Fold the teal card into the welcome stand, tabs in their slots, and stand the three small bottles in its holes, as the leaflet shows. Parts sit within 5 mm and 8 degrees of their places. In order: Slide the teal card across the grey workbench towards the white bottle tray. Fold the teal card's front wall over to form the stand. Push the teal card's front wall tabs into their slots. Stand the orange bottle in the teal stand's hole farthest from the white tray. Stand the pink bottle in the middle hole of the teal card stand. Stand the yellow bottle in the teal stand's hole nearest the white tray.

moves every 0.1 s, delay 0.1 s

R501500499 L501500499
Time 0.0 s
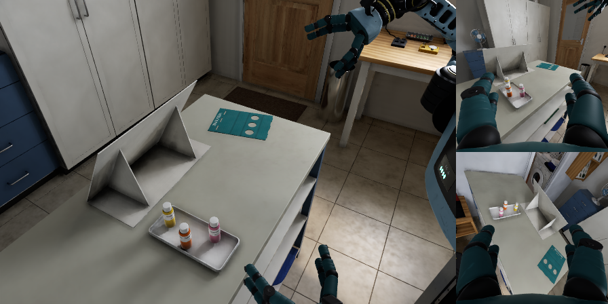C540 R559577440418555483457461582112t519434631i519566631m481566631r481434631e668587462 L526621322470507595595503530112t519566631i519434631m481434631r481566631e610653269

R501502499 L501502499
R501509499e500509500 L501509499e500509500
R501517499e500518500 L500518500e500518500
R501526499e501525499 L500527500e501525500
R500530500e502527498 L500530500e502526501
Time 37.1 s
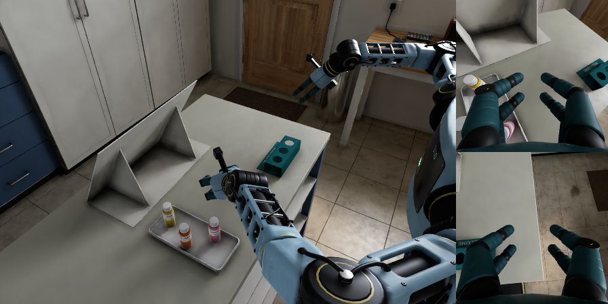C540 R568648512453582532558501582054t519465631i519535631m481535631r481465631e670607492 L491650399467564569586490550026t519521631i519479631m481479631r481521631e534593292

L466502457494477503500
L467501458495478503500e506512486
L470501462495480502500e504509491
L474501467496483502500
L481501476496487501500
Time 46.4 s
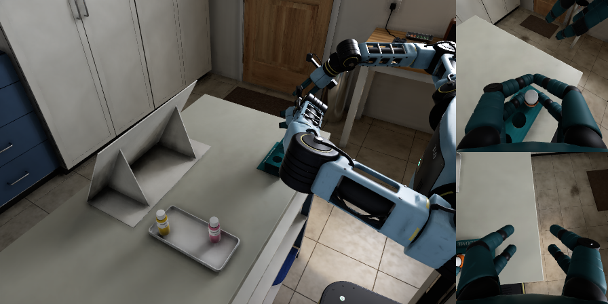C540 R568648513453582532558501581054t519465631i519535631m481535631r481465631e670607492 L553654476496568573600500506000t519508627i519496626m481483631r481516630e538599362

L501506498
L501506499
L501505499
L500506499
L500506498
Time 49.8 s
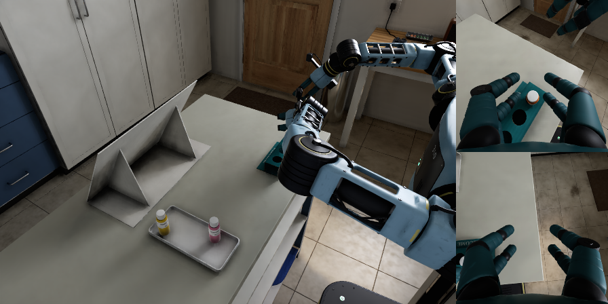C540 R568648513453582532558501581054t519465631i519535631m481535631r481465631e670607492 L552654473495568573600500507037t519526631i519474631m481473631r481527631e537599360

L467496446500487500500e480489456
L465497441499486500500e481493451
L464497440499485499500e484494449
L464497440499485499500e488495449
L464497440499485499500e492496449
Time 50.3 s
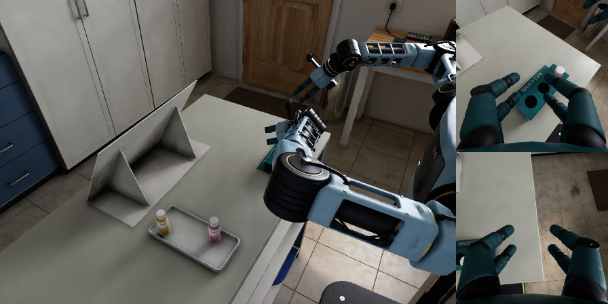C540 R568648513453582532558501582054t519465631i519535631m481535631r481465631e670607492 L538652451481568571597500526037t519526631i519473631m481473631r481527631e529595340

L464497440498485500500e495497448
L464498441498484500500e498498448
L464497441498484500500e502498450
L464497441499484499500e505500449
L464497440499485499500e509500449
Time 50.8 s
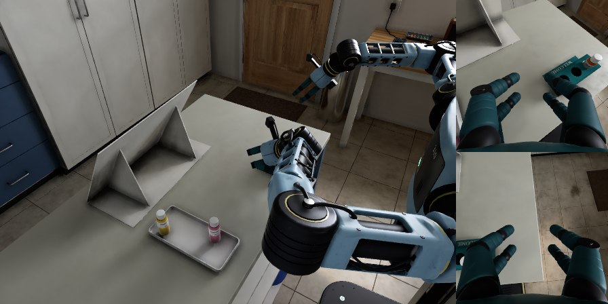C540 R568648513453582532558501582054t519465631i519535631m481535631r481465631e670607492 L522650426466569564588500547037t519526631i519473631m481473631r481527631e527593317

L464497440499485500500
L466498442499486500500
L467499445499487500500
L470501449499488500500
L472503453499490500500e517506465
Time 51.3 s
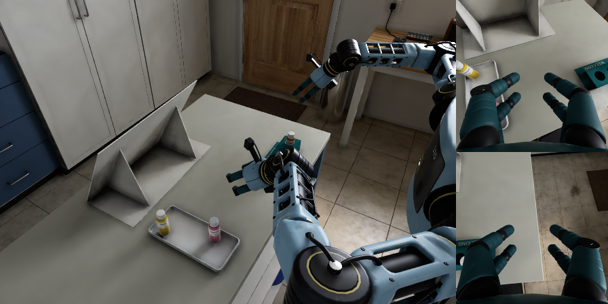C540 R568648512453582532558501582054t519465631i519535631m481535631r481465631e670607492 L506649401454569555576499564037t519526631i519473631m481473631r481527631e532595295

L473504456499491500500
L475504459499492500500
L480504466499493499500
L486503474
L492502485499497500500
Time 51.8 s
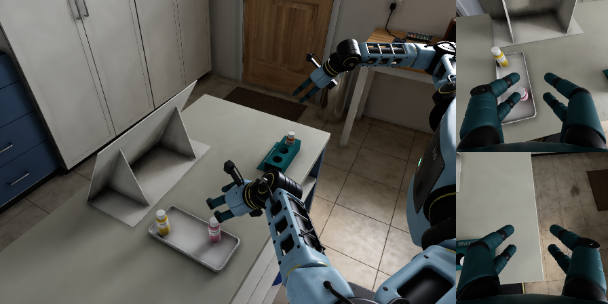C540 R568648512453582532558501581054t519465631i519535631m481535631r481465631e670607492 L495651382448570549567499574037t519526631i519473631m481473631r481527631e539599281

hold
hold
L500499499
hold
hold
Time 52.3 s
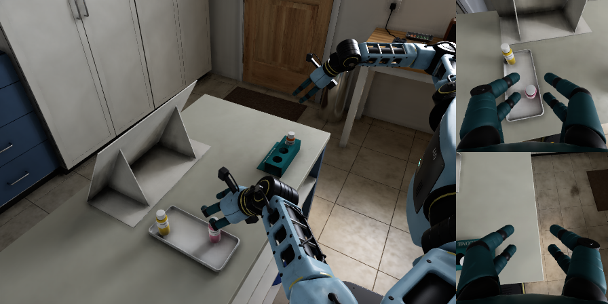C540 R568648512453582532558501581054t519465631i519535631m481535631r481465631e670607492 L492651378446571546566500576037t519526631i519473631m481473631r481527631e541600279

L497504502
L493508505
L490514507
L490517507
L494519505
L497518502501500501500e495502507
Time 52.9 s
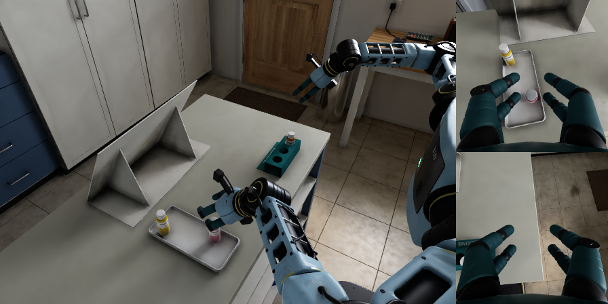C540 R568648512453582532558501581054t519465631i519535631m481535631r481465631e670607492 L489655381447571546566500576037t519526631i519473631m481473631r481527631e538600282

L499516500
L500513499
hold
L501504499
hold
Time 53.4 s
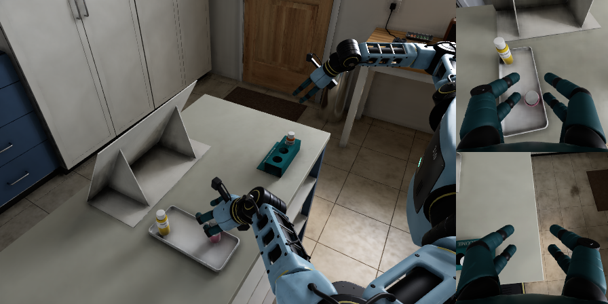C540 R568648512453582532558501581054t519465631i519535631m481535631r481465631e670607492 L488662381446570547566500576037t519526631i519473631m481473631r481527631e537602284

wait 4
L501499500
hold
hold
hold
Lt500493500i500506500m500506500r500494500
Lt500488500i500512500m500512500r500488500
Lm500512500r500488500
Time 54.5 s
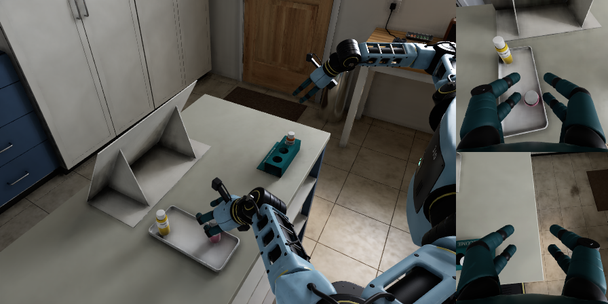C540 R568648512453582532558501581054t519465631i519535631m481535631r481465631e670607492 L488662382446570547566500576032t519524632i519476631m481475631r481525631e537602284

Lt500493497i500511497m500511497r500489497
Lt500497500i500504500m500501500r500499500
Lt500493497i500510496m500512496r500489496
Lt500487495i500518492m500522491r500478491
Lt500483492i500523487m500528486r500472486
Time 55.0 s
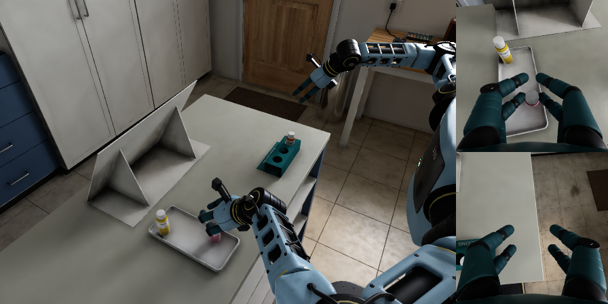C540 R568648512453582532558501581054t519465631i519535631m481535631r481465631e670607492 L488662382446570547566500576006t519511630i519489629m481483631r481517631e537602284

L501498500t500491496i500514493m500523489r500476489
L501491500t500508503i500490504m500502500r500498500
L501480500m500503501
L501466500t500507503i500491504m500503500r500497500
L503456504500501500500m500505500r500495500
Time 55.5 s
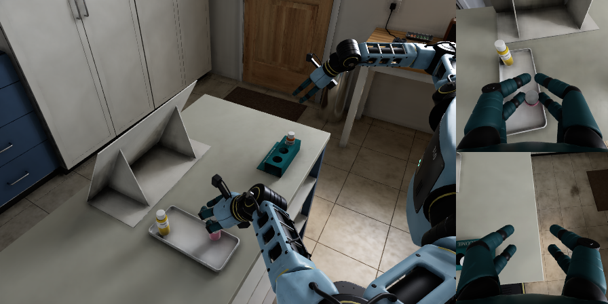C540 R568648512453582532558501581054t519465631i519535631m481535631r481465631e670607492 L488658382446570547566500576008t519513630i519489629m481482632r481518632e537601284

L511457516500505500500m500506499
L521464530500509500500m500506498r500494499e493481516
L530477543500512500500m500507497r500493498
L535486549500514500500m500507497
L537492551500515500500m500508497r500492497
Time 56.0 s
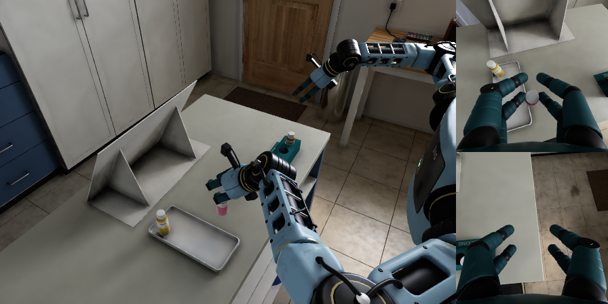C540 R568648512453582533558501581054t519465631i519535631m481535631r481465631e670607492 L496643393451570552573500568012t519514631i519486631m481483632r481517633e536595288

L538494551500515500500e486488539
L538495551501515499500m500509497r500491497e488488541
L538494551501515500500r500491497e490489543
L538494552501515500500r500490496e492491545
L538493552501515500500m500510496
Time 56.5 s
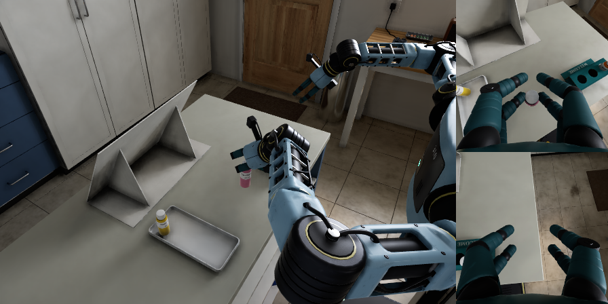C540 R568648513453582532558501581054t519465631i519535631m481535631r481465631e670607492 L512641416464570561586500551012t519514631i519486631m481483632r481517632e530589305

L538495552501515500500m500511496r500489496
L538496552501514500500r500489496e498498548
L538498552501513500500m500512496e501498550
L537499552501512500500r500488495e504500551
L537499551501512500500m500513495e507502550
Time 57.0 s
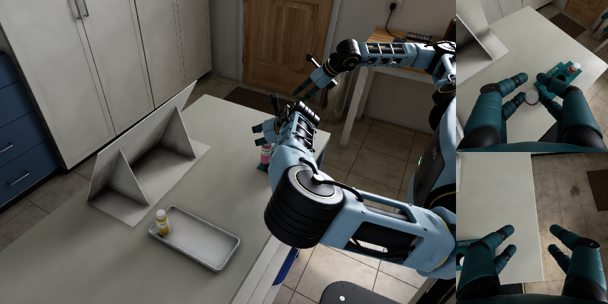C540 R568648513453582532558501581054t519465631i519535631m481535631r481465631e670607492 L528639440477570567595500532012t519514631i519486631m481483632r481517632e528587326

L536499551501512500500r500487495e510504549
L534499547501512500500m500514495e512505546
L530499541501510500500
L523499531501508500500r500486495
L516499521501505500500m500515494
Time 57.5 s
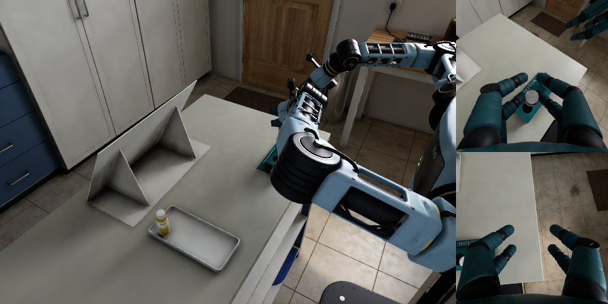C540 R568648513453582532558501581054t519465631i519535631m481535631r481465631e670607492 L543640461489571570599500515012t519514631i519486631m481483632r481517631e532588347

L508499511501503500500
R500499498 Lm500516494r500485494
hold
Lm500517494r500484494
hold
Lm500517493r500483494
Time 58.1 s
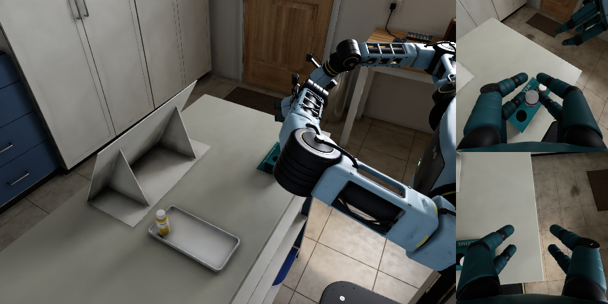C540 R568648513453582532558501581054t519465631i519535631m481535631r481465631e670607492 L546639465492570571599500512012t519514631i519486631m481483632r481517631e534590352

Lm500518493
hold
Lr500482493
Lm500519492
hold
Lr500481492
Lm500520492
Lr500480492
L501503498m500520491
L501510497m500521491r500479491
L501518497
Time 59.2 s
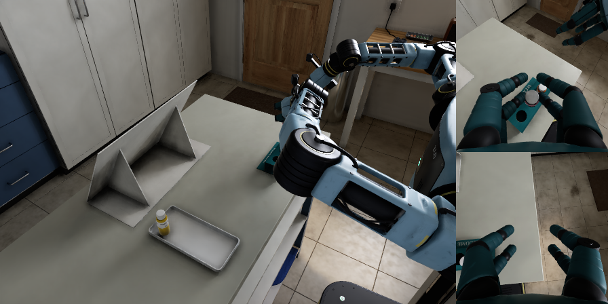C540 R568648513453582532558501581054t519465631i519535631m481535631r481465631e670607492 L546640465492570571599500512012t519514631i519486631m481484632r481517632e534590352

L501525497
L501526497r500478491e499511503
L501521497m500522490e500508504
L501514497r500478490
Lr500477490
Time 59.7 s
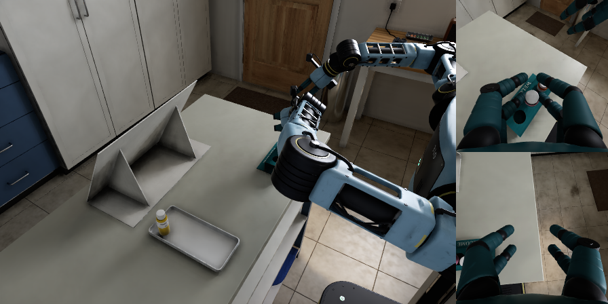C540 R568648513453582532558501581054t519465631i519535631m481535631r481465631e670607492 L546649465492570571599500512012t519514631i519486631m481484632r481516632e534594353

Lm500523490
hold
Lm500523489r500476489
Lm500524489
L500501499
L500503500
L500505500m500525488r500475488
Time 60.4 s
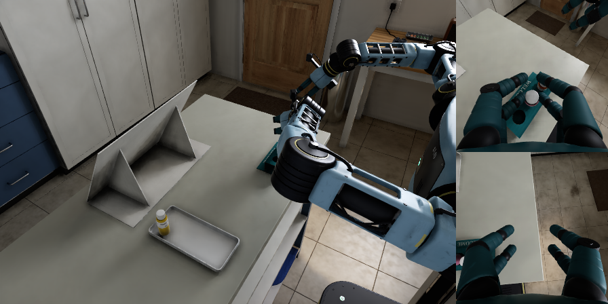C540 R568648513453582532558501581054t519465631i519535631m481535631r481465631e670607492 L546651465492570571599500512012t519514631i519486631m481484632r481516632e533595353

L500505500
L500506499
L500506498r500474488
L500506498m500526487
L501506498r500474487
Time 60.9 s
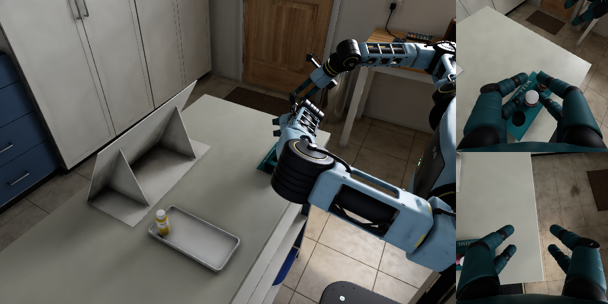C540 R568648513453582532558501581054t519465631i519535631m481535631r481465631e670607492 L546654465492570571599500512012t519514631i519486631m481484632r481516632e534596353

L501506498r500473487
L501506498m500527487
L501506498
L501506499m500527486
L501505499r500472486
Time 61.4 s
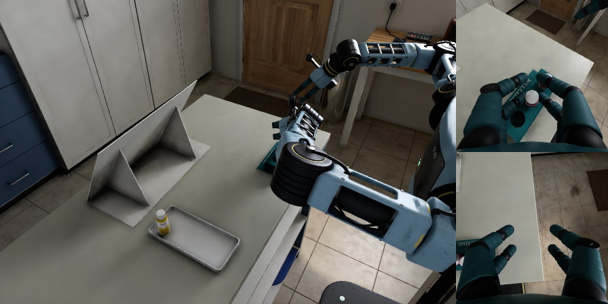C540 R568648513453582532558501581054t519465631i519535631m481535631r481465631e670607492 L546657465492570571599500512012t519514631i519486631m481484632r481516632e533598354

L500505499m500528486
L500506498
L500506498
L500506498m500529485r500471485
L500506499e501502502
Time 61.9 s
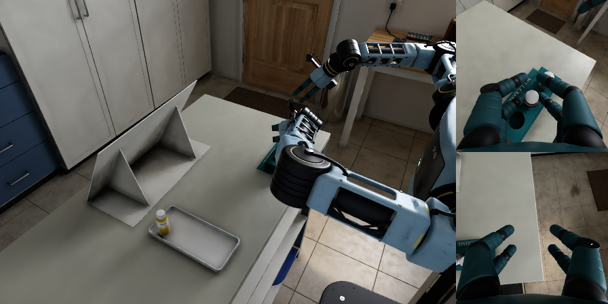C540 R568648513453582532558501581054t519465631i519535631m481535631r481465631e670607492 L546660465492570571599500512012t519514631i519486631m481484632r481516632e533600354

L501506499e502501504
L501506498r500470485
L501504498
Lm500530484r500470484
hold
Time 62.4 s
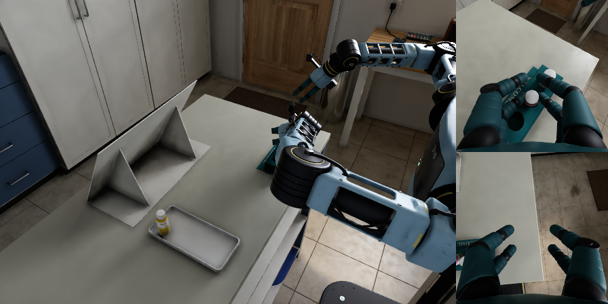C540 R568648513453582532558501581054t519465631i519535631m481535631r481465631e670607492 L546663465492570571599500512012t519514631i519486631m481484632r481516632e534601354

hold
Lt500512500i500487500m500519488r500481488
Lm500517488r500483488
L500500499i500489500m500515489r500485489
Lm500513491r500487491
Lm500512493r500489493
Lm500510495r500490495
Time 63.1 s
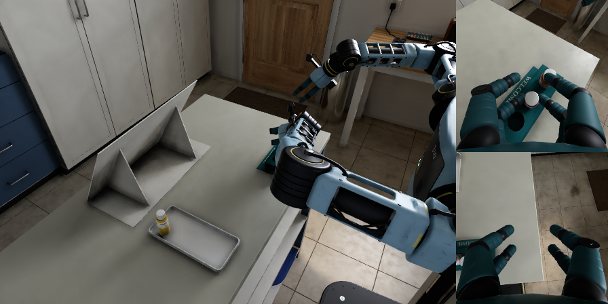C540 R568648513453582532558501581054t519465631i519535631m481535631r481465631e670607492 L546663465492570571599500512036t519526631i519474631m481483628r481516628e534601355

Lm500509496r500492497
Lm500507498r500494498
Lm500505498r500495499
Lm500504500r500497500
Lm500502500r500499501
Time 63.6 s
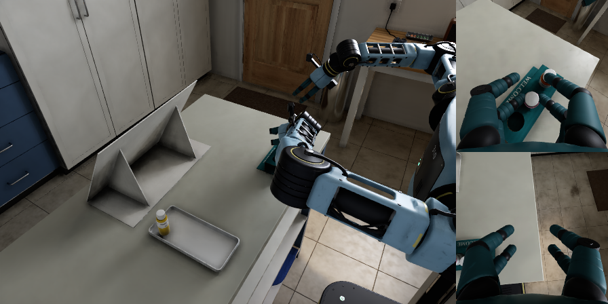C540 R568648513453582532558501581054t519465631i519535631m481535631r481465631e670607492 L546663465492570571599500512037t519526631i519474631m481483628r481517628e534601355

Lm500500501r500500501
Lm500499501r500501501
Lm500497502r500502502
Lm500496502r500504502
Lm500494502r500506502
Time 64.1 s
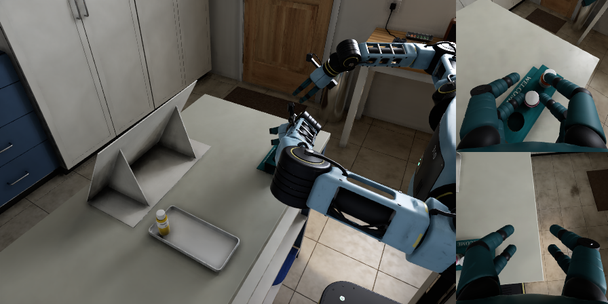C540 R568648513453582532558501581054t519465631i519535631m481535631r481465631e670607492 L546663465492570571599500512037t519526631i519474631m481480630r481520630e534601355

Lm500494501r500506501
hold
Lr500503500
Lm500498500
L501496498
L501489498
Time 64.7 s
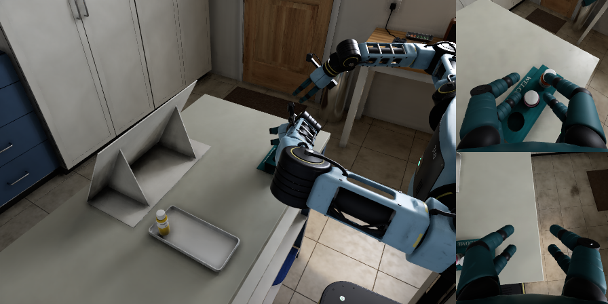C540 R568648513453582532558501581054t519465631i519535631m481535631r481465631e670607492 L546663465492570571599500512037t519526631i519474631m481474631r481526631e534601355

L500481497
L500473496
L493475489500498500500e497484489
L481482479500495500500e493487481
L467491468501491500500e489491471
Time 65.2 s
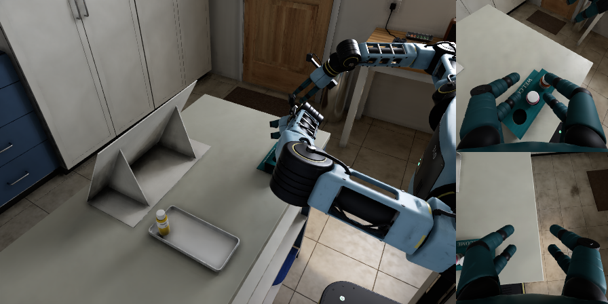C540 R568648513453582532558501581054t519465631i519535631m481535631r481465631e670607492 L545654463491570571599500513037t519526631i519474631m481473631r481526631e533597352

L457495461501488500500
L452496458501487500500
L451496456500486500500e490498460
L451497455500486501500e493496461
L451497455500486501500
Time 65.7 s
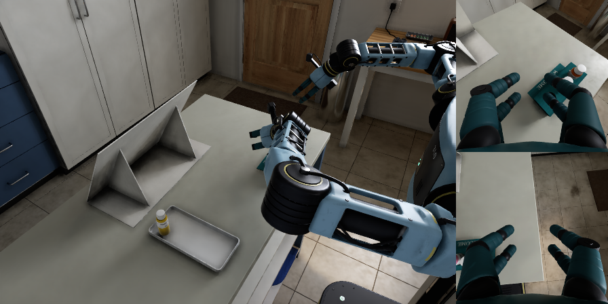C540 R567648512453582532558501582054t519465631i519535631m481535631r481465631e670607492 L525652446478569569595500530037t519526631i519474631m481473631r481526631e528594336

L451497455500486501500
L450497455500485500500e499499464
L450497455500485500500
L451496456500485500500
L451496456500486501500
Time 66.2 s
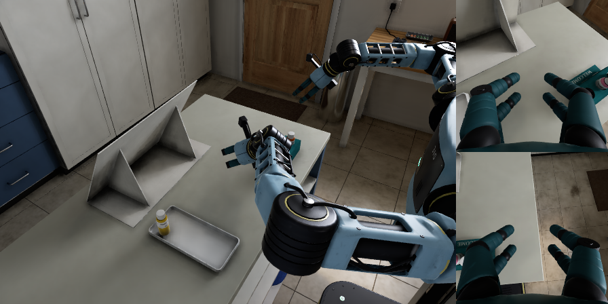C540 R568648513453582532558501581054t519465631i519535631m481535631r481465631e670607492 L503651427464569563587500550037t519526631i519474631m481473631r481526631e527594319

L451497456500486501500e503501473
L450497456500486501500e504500475
L450497456501486500500e504501479
L452498457501486500500e504502481
L455499459500487501500
